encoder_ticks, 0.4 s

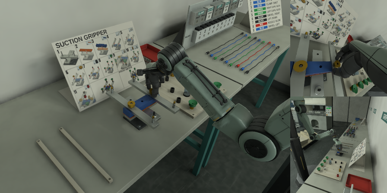R joints 62 14 103 -24 -85 32, 278 -534 107, -5 -3 -100, -17 -98 4, 33, tips 19 30 149, 31 82 151, 8 82 150, -13 49 79. Torso joints 749. Base. Camera 611 143 669, -32 -71 -62, -93 36 6
2757,2202,3221,1769,1079,2412,33,19,30,149,31,82,151,8,82,150,-13,49,79,749,0,0,2048

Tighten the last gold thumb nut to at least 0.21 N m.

2864,2177,3255,2055,1163,2008,33,20,30,149,31,83,150,8,83,150,-13,49,80,749,0,0,2048
